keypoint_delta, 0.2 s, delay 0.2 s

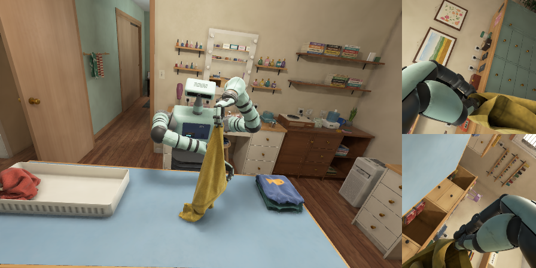R 187 538 704, -9 25 -96, 100 0 -9, 0, tips 13 34 106, 20 40 105, 6 41 107. L 99 239 638, 5 87 -49, 59 37 72, 0, tips 15 -42 100, 19 -50 106, 4 -41 103. Base. Camera 1514, 5 41 91, 99 -11 0

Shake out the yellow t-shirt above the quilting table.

R491475504508511503508511504t502524490i496489495m498491495 L506486501500500500500499500t503474482i497529484m500507495
